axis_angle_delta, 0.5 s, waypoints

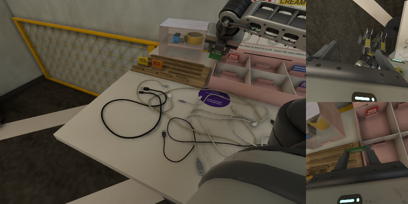R 380 -624 123, 34 -55 -76, -90 -42 -9, 49. L 233 330 412, 0 0 -100, 0 -100 0, 110. Base. Head -40 42. Camera 104 -54 363, 57 -48 -67, -64 -77 0

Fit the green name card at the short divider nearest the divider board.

right position: -6.2 -5.7 -3.2; rotation: 0.40 -0.91 -0.13 1.5; gripper: 3.9
left position: 0.0 0.0 0.0
base: 0.0 0.0 0.0
